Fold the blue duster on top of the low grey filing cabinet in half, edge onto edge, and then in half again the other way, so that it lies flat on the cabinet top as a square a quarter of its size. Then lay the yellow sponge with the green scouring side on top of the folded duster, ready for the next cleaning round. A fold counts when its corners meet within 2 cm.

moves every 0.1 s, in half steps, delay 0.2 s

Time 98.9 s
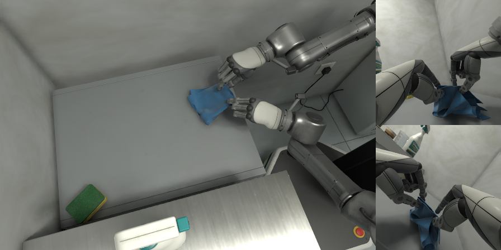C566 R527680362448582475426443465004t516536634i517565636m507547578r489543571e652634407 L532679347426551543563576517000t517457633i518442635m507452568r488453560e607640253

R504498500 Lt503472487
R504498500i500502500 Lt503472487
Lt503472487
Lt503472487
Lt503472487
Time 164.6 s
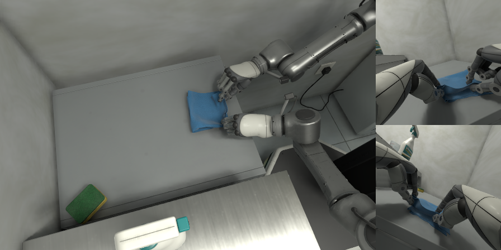C566 R528695360448573456426436480000t517542634i518559635m507546576r489545567e645635410 L530694337447579531585547523000t517457634i518442635m507452568r488453560e594632249

R515496506t499492500i499508500 Lt503471486
R525496511 Lt503471486
R531494514 Lt503471486
R530492516 Lt503471486
R526486515 Lt503471486
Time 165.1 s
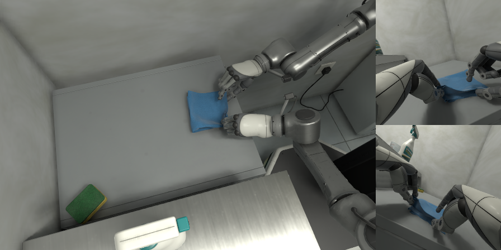C566 R531694361448573456426436480011t515531634i516570635m507547580r489543571e648633411 L530694337447579531585547523000t517457634i518442635m507452568r488453560e594632249

R522482517 Lt503471486
R520480517 Lt503471486
R518478516 Lt503471486
R516480516 Lt503471486
R515484512 Lt503471486
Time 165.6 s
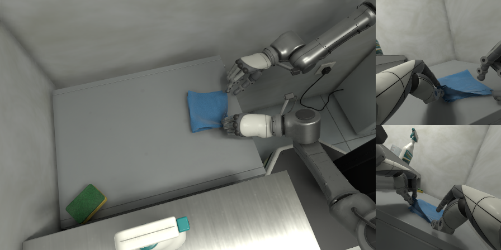C566 R537691366448573456426436480012t515530634i516571635m507547580r489543571e654628415 L530694337447579531585547523000t517457634i518442635m507452568r488453560e594632249

Lt503471486
Lt503471486
Lt503471486
Lt503471486
R502498500 Lt503471486
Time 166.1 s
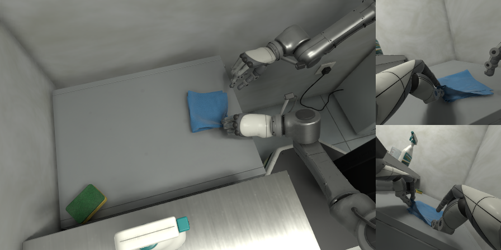C566 R539688369448573456426436480012t515530634i516571635m507547581r489543571e656626417 L530694337447579531585547523000t517457634i518442635m507452568r488453560e594632249

Lt503471486
Lt503471486
Lt503471486
Lt503471486
Lt503471486
Lt503471486
Lt503471486
R500498498i500499500 Lt503471486
R491498493503500492500t500504500i500496500 Lt503471486
R479500487506502485500 L502500502t503471486e512508503
R474500483509502479500i500495500 L502502504t503471486e517512506
R472502481509502479500t501503500i501495500 L503502504t503471486e517512508
R472502483508502483500i500495500 L503502504t503471486e515510508
